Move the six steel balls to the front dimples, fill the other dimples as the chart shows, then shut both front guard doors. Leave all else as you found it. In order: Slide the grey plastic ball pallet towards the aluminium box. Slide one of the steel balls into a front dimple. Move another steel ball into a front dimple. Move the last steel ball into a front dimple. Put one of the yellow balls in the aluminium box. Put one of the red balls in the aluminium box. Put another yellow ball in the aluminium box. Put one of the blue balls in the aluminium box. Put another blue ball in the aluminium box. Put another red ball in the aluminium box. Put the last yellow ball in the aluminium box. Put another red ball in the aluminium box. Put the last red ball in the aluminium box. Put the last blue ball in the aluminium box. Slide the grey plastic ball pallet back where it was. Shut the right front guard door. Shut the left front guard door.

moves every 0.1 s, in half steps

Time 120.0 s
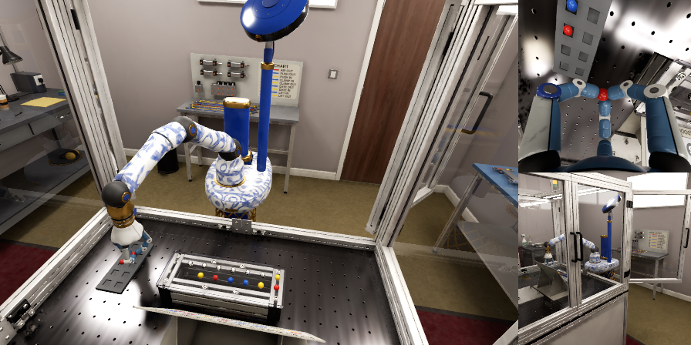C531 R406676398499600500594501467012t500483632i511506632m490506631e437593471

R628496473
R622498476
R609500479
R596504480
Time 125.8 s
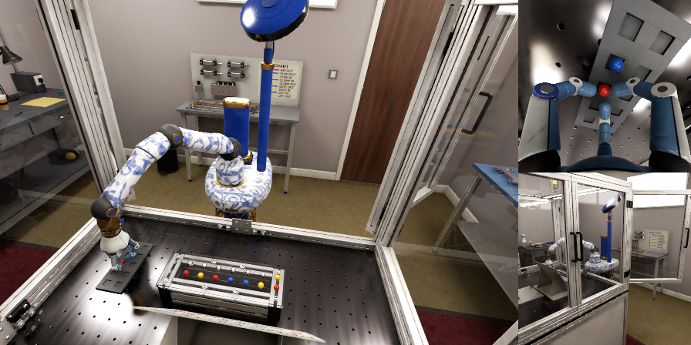C531 R381703414500600500594500467027t500478633i519511633m482511633e421603475

R500512500
R500506500
hold
hold
Rt500505500i495498500m505497500
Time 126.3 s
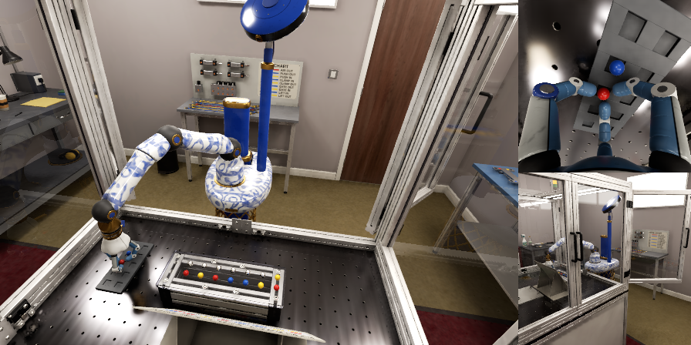C531 R381705414500600500594500467027t500478633i519510633m482511633e421604474

hold
Rt500505500i495498500
Rt500504500i496497500m505497500
Rt500501500i496497500m504497500
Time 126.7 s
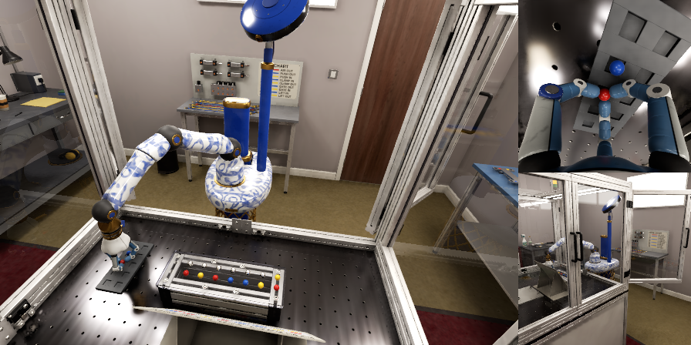C531 R381705415500600500594500467015t500484633i514508633m487508633e421604474

Rt500498500i500499500m504497500
Rt500501499i497498498m502499498
Rt500505497i495497496m504498496
Ri493497495m505498495
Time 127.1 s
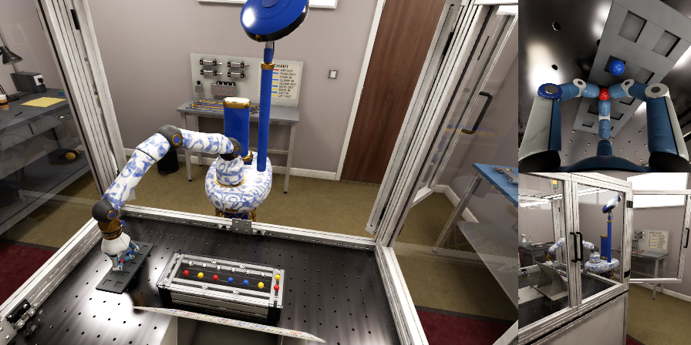C531 R381705414500600500594500467014t500484633i513507633m488506633e421604474

Rt500504498i495498497m504498497
R500494500
R500486500i496497497
R500470500e510486499
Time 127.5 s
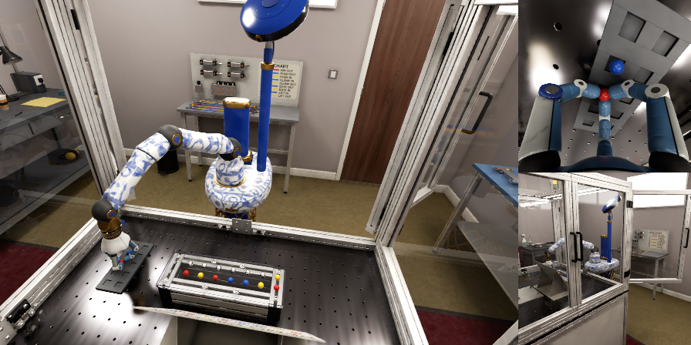C531 R381704415500600500594500467013t500484632i512507632m489507632e421603475

R502450499
R509428498
R520410496
R543410492i495497497
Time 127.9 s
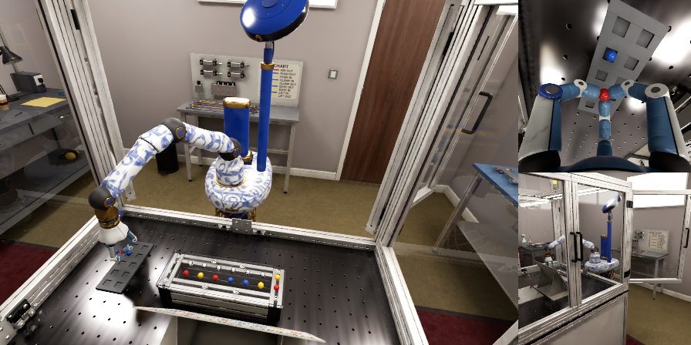C531 R383690414499600500594500467013t500484632i513507632m489507632e425596477

R571420483t500504497m505497497
R597442477t500505497i494496496
R618462471
R625480470
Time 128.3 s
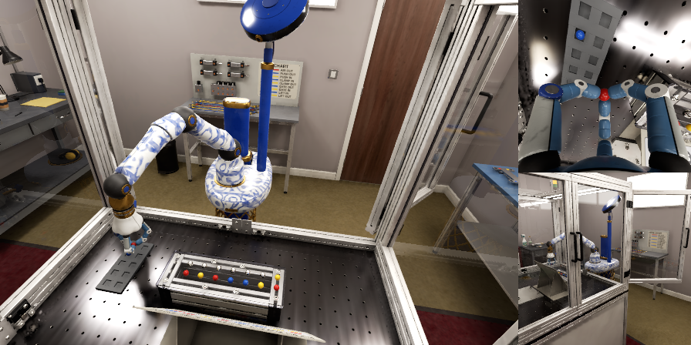C531 R402677409499600500594501467012t500485632i512507632m489506632e436586478

R621490471m505496496
R612498474
R602502477
R584510480
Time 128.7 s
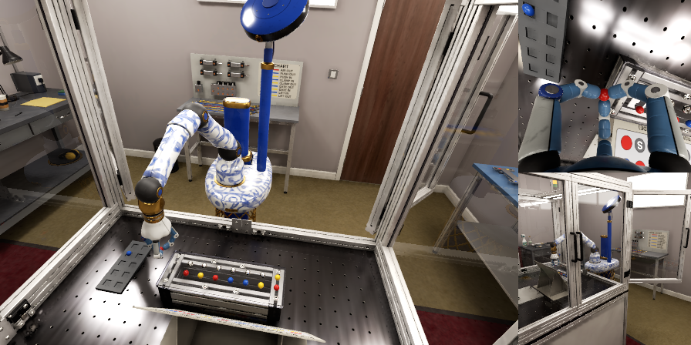C531 R426676404499600500594501467012t500485632i512507632m489506632e446582476

R563524484
R543536489
R523538493
R507534499
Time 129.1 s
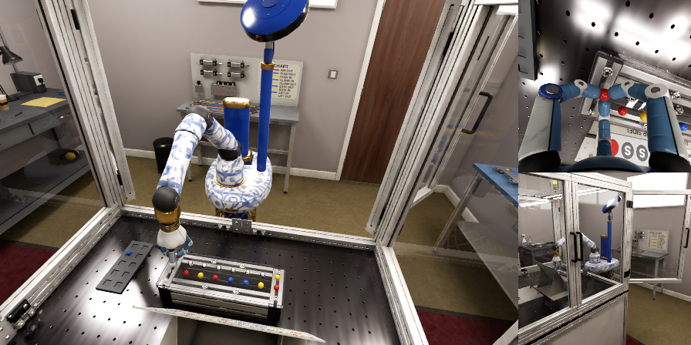C531 R436682401499600500594501467012t500485632i512507632m489506632e450584473

R501524502
R500512500
R500504500
hold
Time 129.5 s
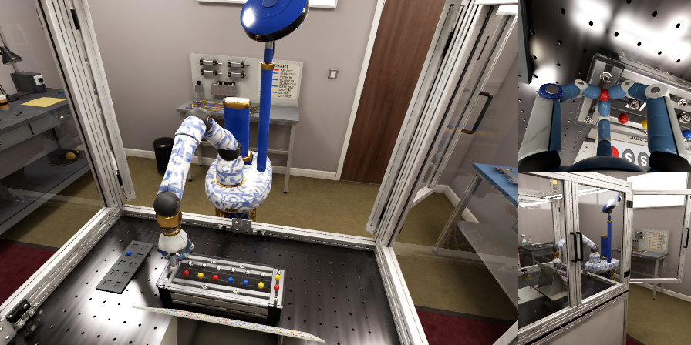C531 R436686401500600500594500467012t500485632i512507632m489506632e449585472

hold
Rt500502499i497498498m503499499
Rt500500499i499500500m501500500
Rt500499500i501500500m499500500
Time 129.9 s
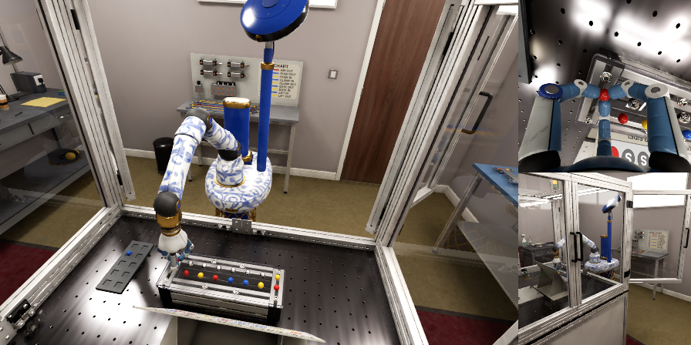C531 R436685401500600500594500467013t500484632i513507632m488507632e449585472

Rt500498500i502501500m499501500
Rt500498500i502501500m498501500
Rt500497500i503501500m498501500
Rt500496500i504502500m494503500
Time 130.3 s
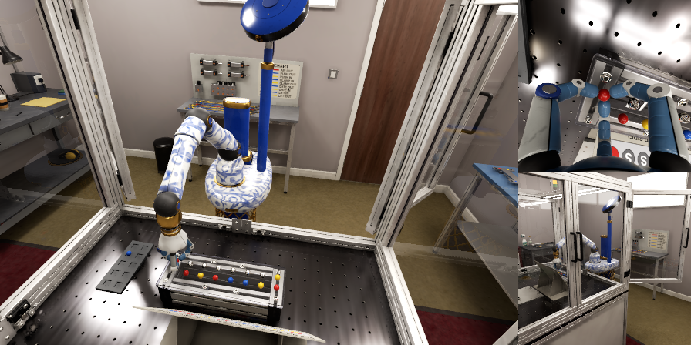C531 R436686401500600500594500467018t500481632i515509632m486508632e449585472

Rt500497500m495503500
hold
hold
R500492500i501501500
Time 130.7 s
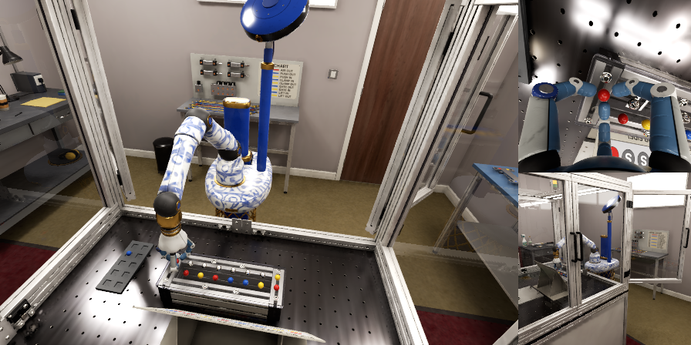C531 R436686401500600500594500467026t500478632i518510632m481510632e449585472

R500482500
R493468504
R482456507
R462456517
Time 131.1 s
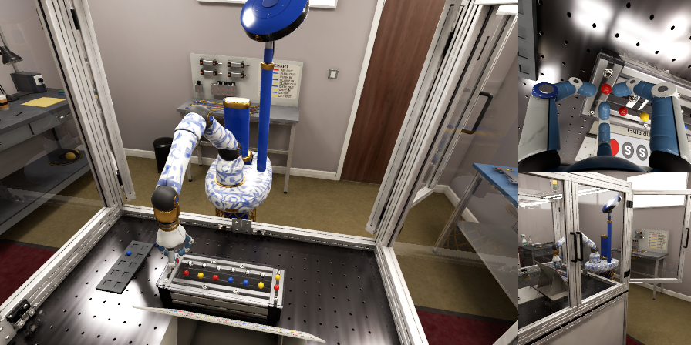C531 R434679402500600500594500467027t500478632i519511632m481510632e449583474

R436470530
R408486541
R389496549
R380500554
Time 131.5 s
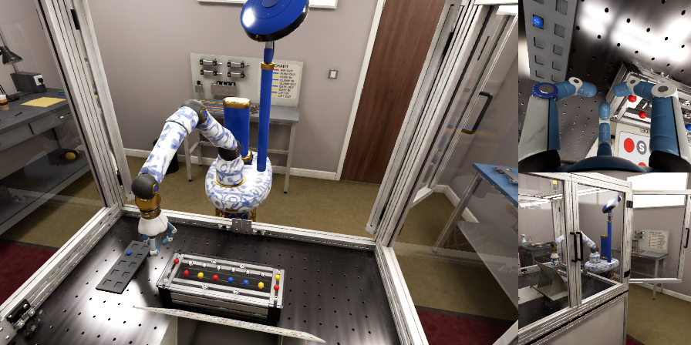C531 R417676410500600500594500467027t500478632i519511632m481510632e442581480

R379502553
R386512549
R396524545
R417540538
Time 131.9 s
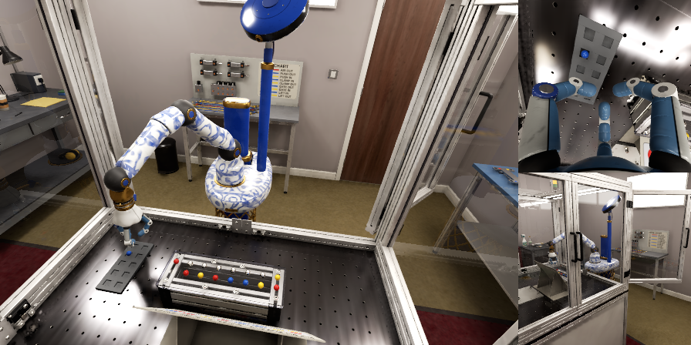C531 R393678420500600500594500467027t500478632i519511632m481510632e432583484

R440556529
R462564517
R479564510
R493554504
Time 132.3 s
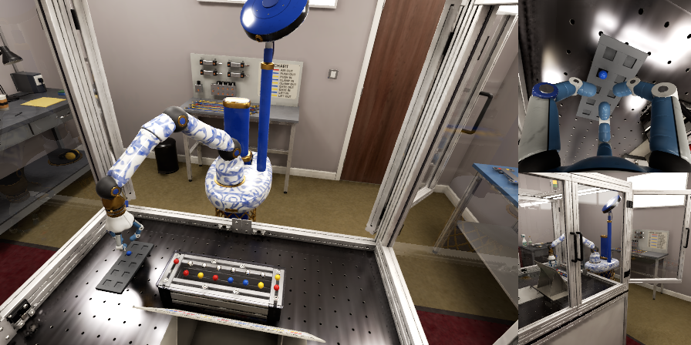C531 R383691425500600500594500467027t500478632i519511632m481510632e425590483

R498544501
R500532500
R500520500
R502510499
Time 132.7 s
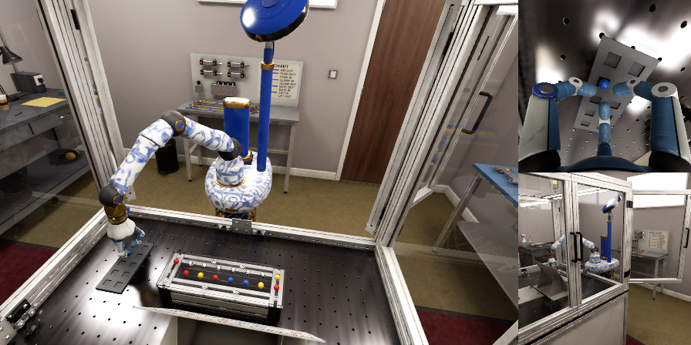C531 R383698425500600500594500467027t500478632i519511632m481510632e423593481

hold
R500500500
hold
hold
R500508500
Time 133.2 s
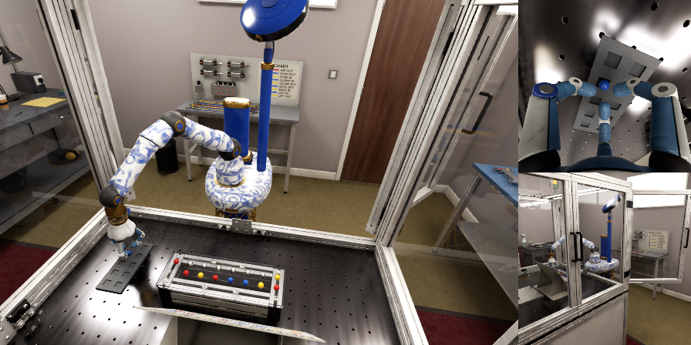C531 R383699425500600500594500467027t500478632i519511632m481510632e423593481

R503516500
R503524500
R500526500
R500520500
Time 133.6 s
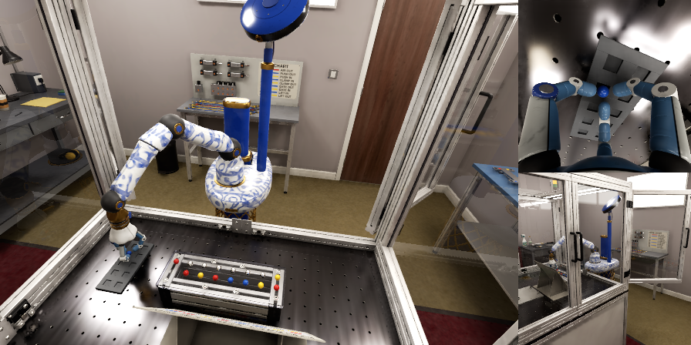C531 R383704425500600500594500467027t500478632i519511632m481510632e422595480

R500512500
hold
hold
hold
Rt500505500i496498500m504498500
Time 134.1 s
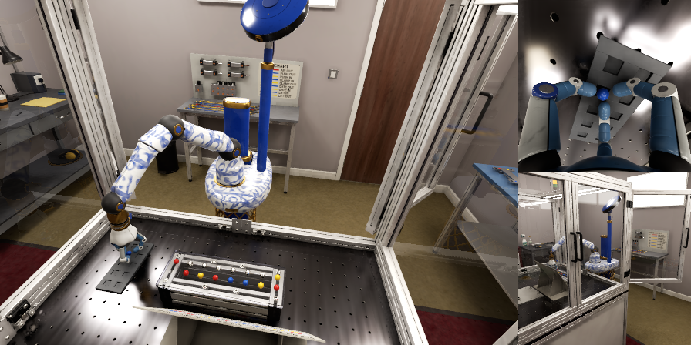C531 R383705425500600500594500467027t500478632i519511632m481510632e422596479

hold
Ri496498500m504498500
Rt500501500i496497500m504498500
R500500500t500498500i496497500m504498500
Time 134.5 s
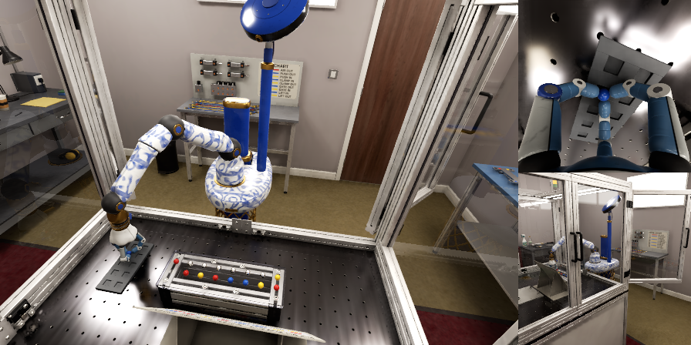C531 R383705425500600500594500467017t500483632i514508633m486508633e422596479

Ri496497500m504498500
Ri496498500m504498500
Rt500501500i499500499m501500499
Rt500504498i497499497m503498497
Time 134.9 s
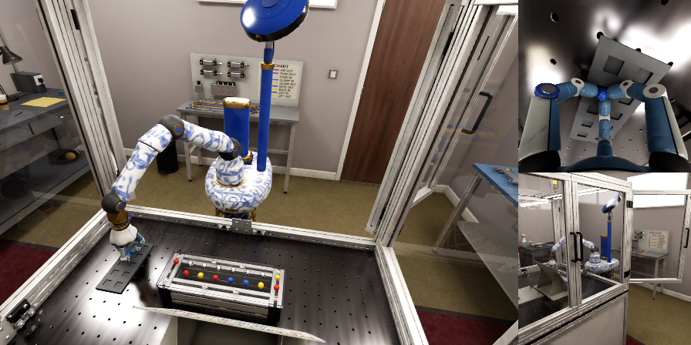C531 R383705425500600500594500467014t500481632i511506633m488507633e422596479

Rt500506497i495497495m505497495
R500494500i494496495m506496495
R500486500i494496496
R500468500m506497497
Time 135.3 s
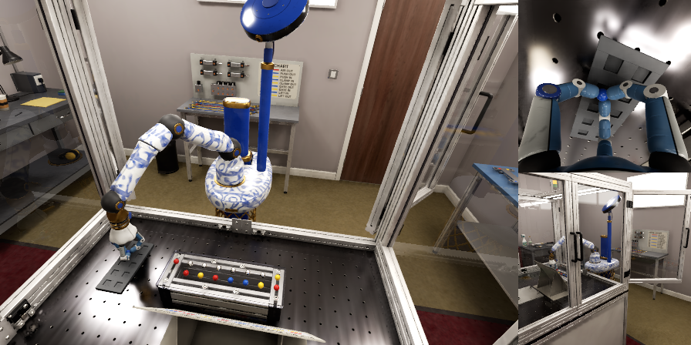C531 R383703425500600500594500467012t500482632i510506631m489506631e422595480

R503446500i495497497
R509424495
R521408487
R543410473
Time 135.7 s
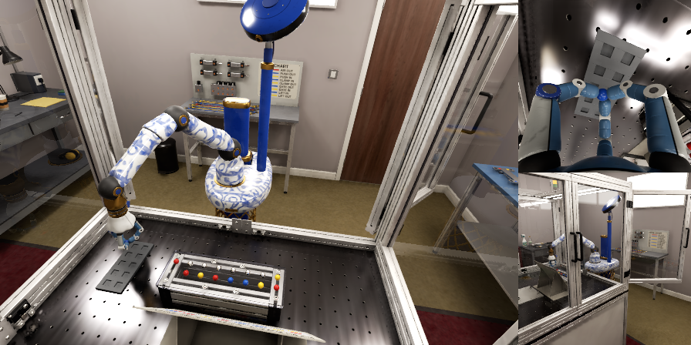C531 R386686423499600499594500467012t500482632i511506631m489507632e426588483

R567422458
R590444442
R607468431
R614484427
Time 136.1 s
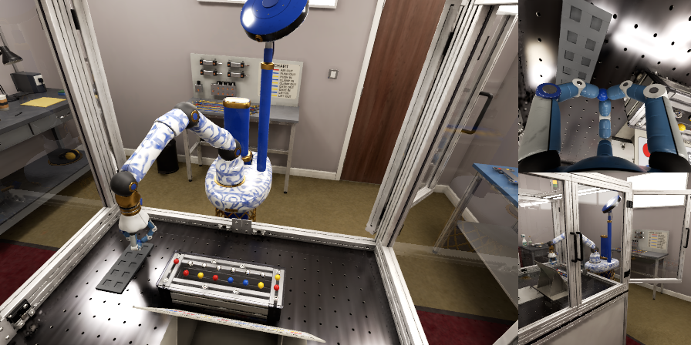C531 R406676410499600500594501467012t500482632i511506631m489507632e436584480

R611494430
R604498433
R593502440
R577512451
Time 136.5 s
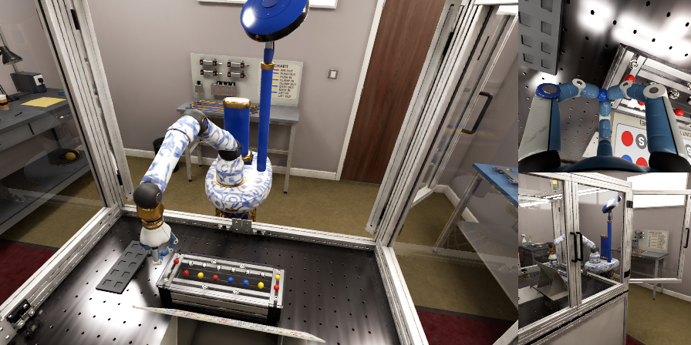C531 R427676397499600500594501467012t500482632i511506631m490507632e445587472

R559524461
R541534474
R521538487
R507534496
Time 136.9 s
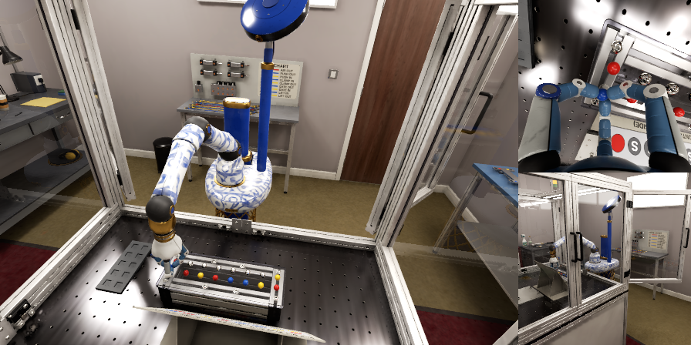C531 R434683392500600500594501467012t500482632i511506631m490507632e449592467

R502524499
R500514500
hold
hold
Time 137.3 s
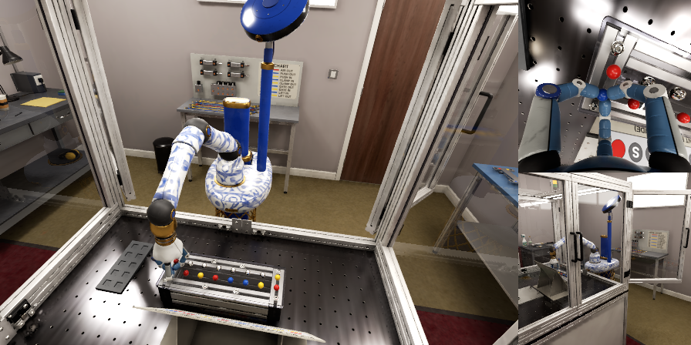C531 R435685392500600500594500467012t500483631i511506631m490507632e449593466

hold
Ri496497498m504497497
Rt500501499i499499499m501499499
Rt500499500i501500500m499500500
Rt500498500i501501500m499501500
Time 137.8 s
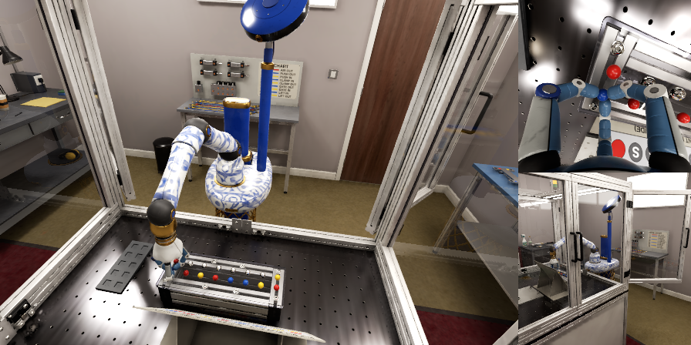C531 R435685392500600500594500467014t500482631i511507632m489507632e449593466

Rt500498500i502501500m499501500
Rt500497500i502501500m498501500
Rt500497500i504502500m496502500
Rt500499500
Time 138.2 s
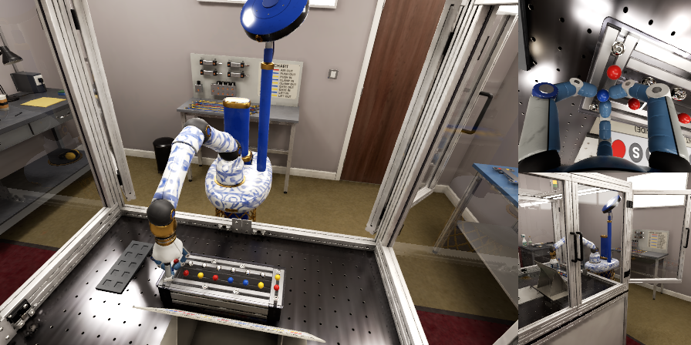C531 R434686392500600500594500467019t500479632i514508632m487509632e449593466

Ri502501500
Ri503502500m497501500
R500496500t500500501
R500486500i503501501
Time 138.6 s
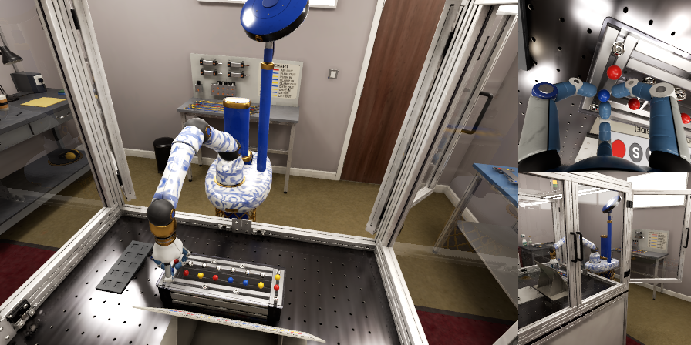C531 R434685392500600500594500467024t500479632i517510632m483510632e449593466

R498474501m498500501
R492456509
R482440519500502500500
R460440543500504500500
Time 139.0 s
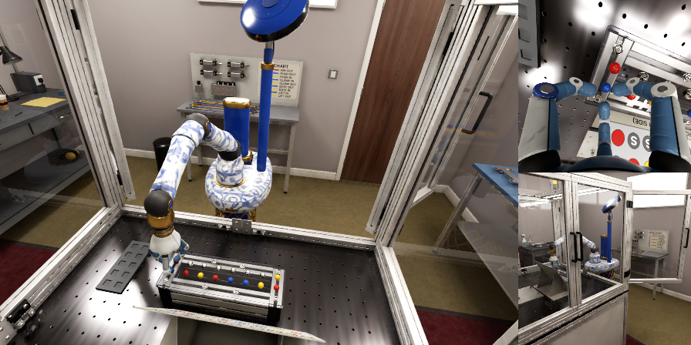C531 R433677394500600500594500466026t500479633i519510633m481510633e448588470

R439454567
R421470585502504499500
R413486595502504499500
R410496600502504499500
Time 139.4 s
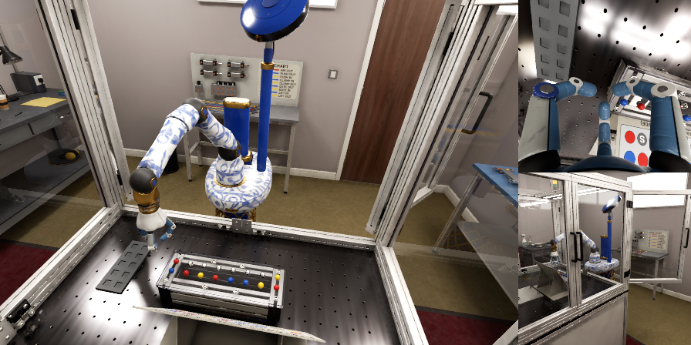C531 R417670411500600499593500464027t500479633i519510633m481510633e443578482

R411502596503504500500
R422506584501504502500
R437508568501504502500
R459504547
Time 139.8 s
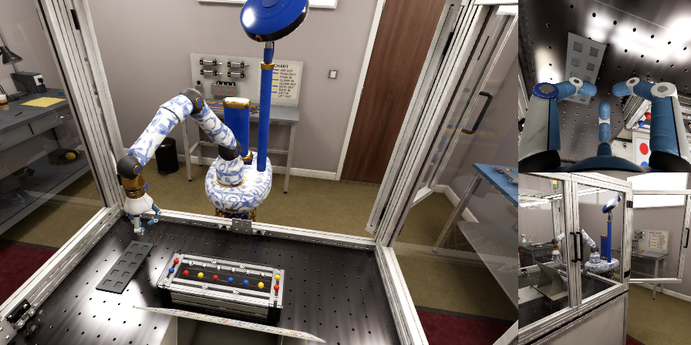C531 R401671429500600499592500461027t500479633i519510633m481510633e439574492

R474502528
R488502513
hold
hold
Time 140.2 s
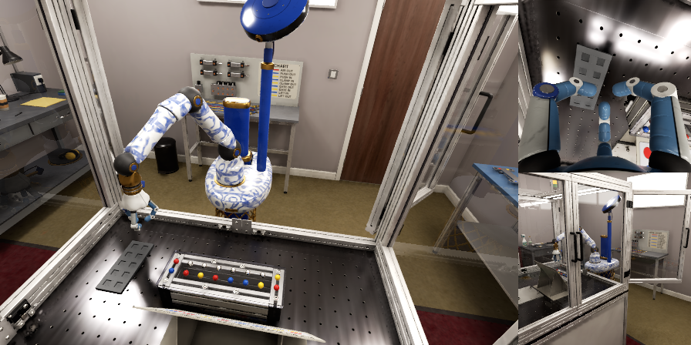C531 R398671433500600500592500461027t500479633i519510633m481510633e438573494

hold
hold
R492506497494506500500t500498500i502502500m498502500
R482516495486510499500t500492500i507504500m493504500
R475526493480514499500t500488503i511507504m489507504
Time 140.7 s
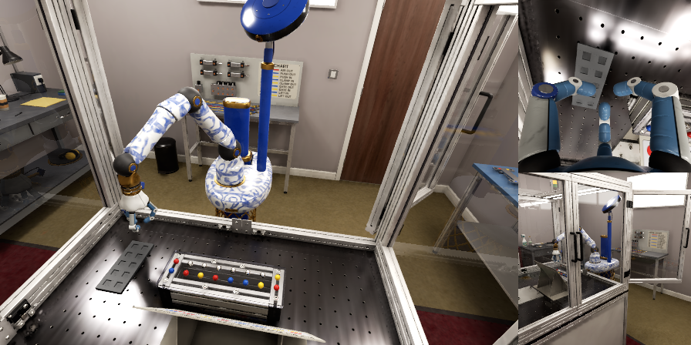C531 R396673432500600496590498457032t500476633i521512633m479512633e437574494

R472532492477518501500t500487507i515509510m485509510
R476536494474518501500t500483513i516509513m484509513
R480538496474518501500t500482511i516509510m484509510
R485542498474518501500t500480506i515509504m485509504
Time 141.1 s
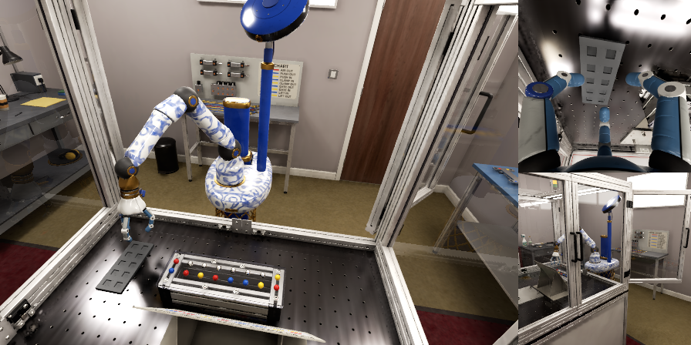C531 R391681430498598479584491447074t500456645i540523645m460523646e433574497

R487546498474518501500t500481502i515509501m485509501
R493544501479516500500t500481500i516509500m484509500
R496538501483514502500t500482499i516509500m484509500
R498528501490508501500
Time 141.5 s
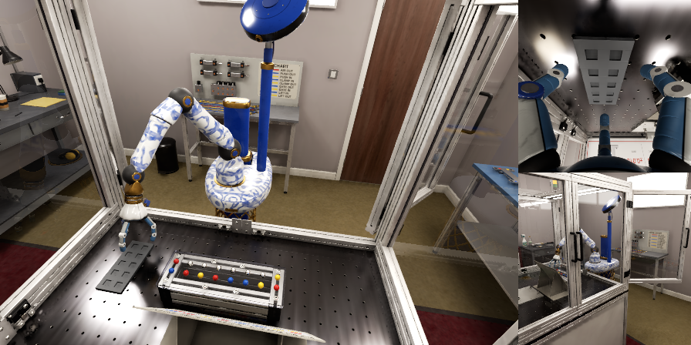C531 R389690429494593465578483439119t500432647i558534647m442534647e428576499

R500518500
R500508500
R500502500
hold
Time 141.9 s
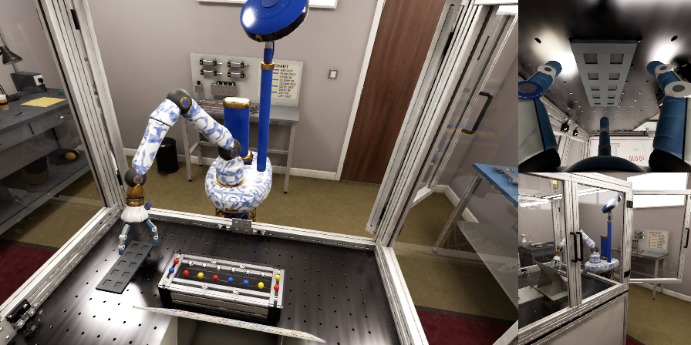C531 R389692429493593464577482439132t500425646i564537647m436537647e427577499

R500500500
hold
R499506496
R499514493
R499524493
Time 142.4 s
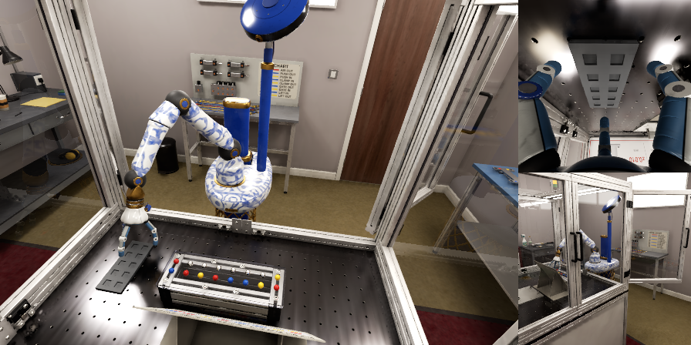C531 R389694428494593464577481439132t500425646i564537647m436537647e426578498

R500532497498502501500
R500530500
R500526500
R500516500
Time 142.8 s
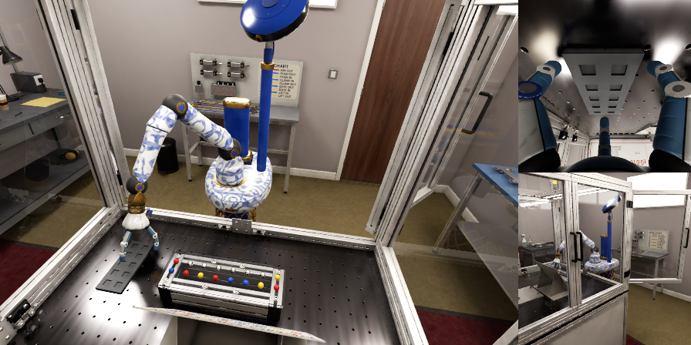C531 R388700428493593463577481438132t500425646i564537647m436537647e423581496

R500510500
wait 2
R500502500500500500500
hold
Rt500501501
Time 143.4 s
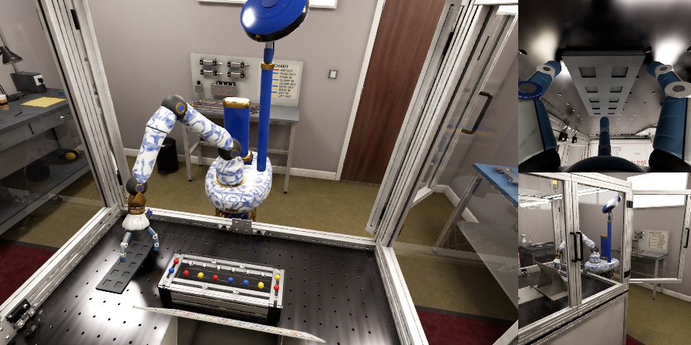C531 R388701428493593463577481438132t500425646i563537647m436537647e422582496

Rt500505501i498498500m502499500
R501502502t500511500i493495500m507496500
R501504504t500513500i490493500m510494500
R501504504i490493500m510495500
